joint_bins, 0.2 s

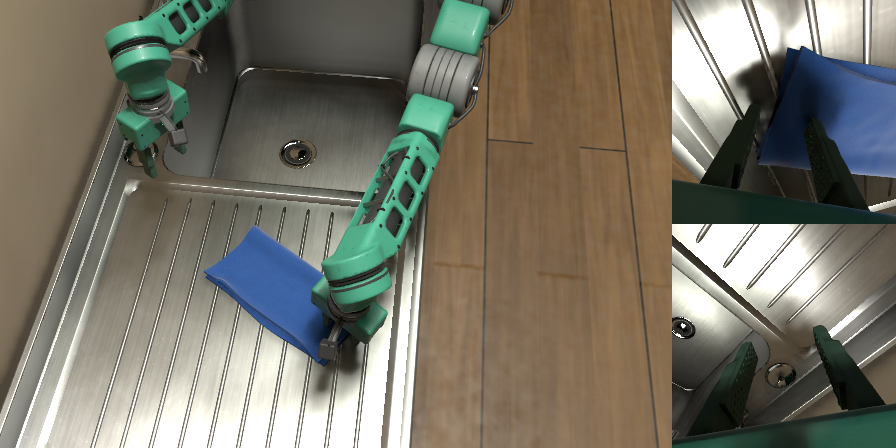R joints -9 -18 80 51 125 138 59, 488 -170 126, 9 -2 -100, 97 -24 9, 59. L joints 1 37 14 45 49 -122 -153, 618 216 15, -3 -12 -99, -26 -96 12, 46. Torso joints 364. Base. Camera 1040 411 1113, -47 -22 -85, -39 92 -2

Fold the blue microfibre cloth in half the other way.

128 128 128 128 128 128 128 145 128 130 125 126 125 133 125 84 128 128 128 128
